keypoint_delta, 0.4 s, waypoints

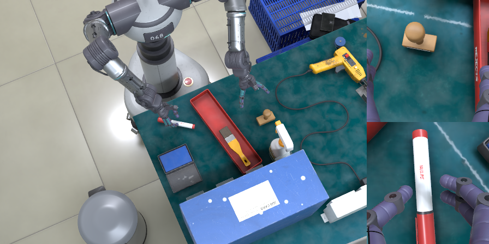R -120 1835 639, 52 82 -24, -22 -15 -96, 22, tips 0 -18 95, 8 15 96, -8 15 96. L 150 1742 683, 35 83 -44, -86 10 -50, 83, tips 0 50 96, 8 -49 97, -8 -49 97. Camera 2627, -5 94 33, 100 5 0

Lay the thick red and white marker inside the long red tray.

R500514501502500508498498492t500497501i500505501m500505501 L500500500t500500501i500500500m500500500
